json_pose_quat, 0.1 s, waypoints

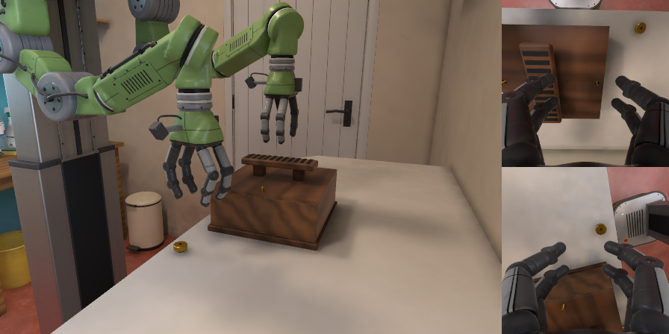R 453 -216 123, 1 0 -100, -96 27 -1, 51, tips 19 -33 147, 18 33 147, -18 33 146, -18 -33 146. L 515 80 187, 0 0 -100, 1 100 0, 81, tips 18 48 146, 18 -48 146, -18 -47 147, -18 48 146. Base. Camera 763 -740 333, -36 90 -26, 93 37 0
{"right": {"position": [0.453, -0.216, 0.123], "rotation": [0.002, -0.606, 0.796, -0.002], "gripper": 0.051, "thumb": [0.019, -0.033, 0.147], "index": [0.018, 0.033, 0.147], "middle": [-0.018, 0.033, 0.146], "ring": [-0.018, -0.033, 0.146]}, "left": {"position": [0.515, 0.080, 0.187], "rotation": [0.001, -0.007, -1.000, -0.002], "gripper": 0.081, "thumb": [0.018, 0.048, 0.146], "index": [0.018, -0.048, 0.146], "middle": [-0.018, -0.047, 0.147], "ring": [-0.018, 0.048, 0.146]}, "base": [0.000, 0.000, 0.000]}

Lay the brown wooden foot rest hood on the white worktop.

{"right": {"position": [0.475, -0.218, 0.148], "rotation": [0.002, -0.612, 0.791, -0.002], "gripper": 0.050, "index": [0.018, 0.034, 0.147], "middle": [-0.018, 0.033, 0.147], "ring": [-0.018, -0.033, 0.147]}, "left": {"position": [0.535, 0.002, 0.177], "rotation": [-0.001, 0.005, -1.000, 0.002], "gripper": 0.080, "thumb": [0.018, 0.048, 0.147], "index": [0.018, -0.049, 0.146], "middle": [-0.018, -0.048, 0.147], "ring": [-0.018, 0.047, 0.146]}}
